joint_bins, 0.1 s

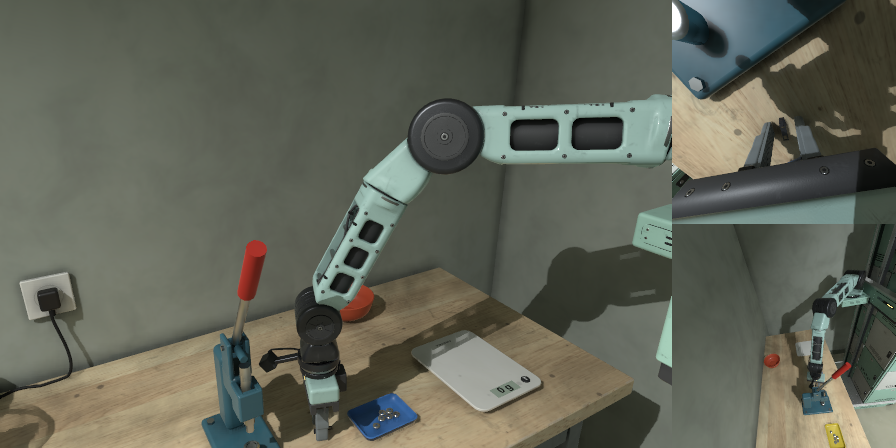R joints -44 86 12 69 -26 28 -4, 579 320 14, 0 0 -100, 95 -31 0, 30. Torso joints 930. Camera -49 638 663, 81 -46 -36, -49 -87 -1

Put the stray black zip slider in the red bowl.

128 128 128 128 128 128 128 0 128
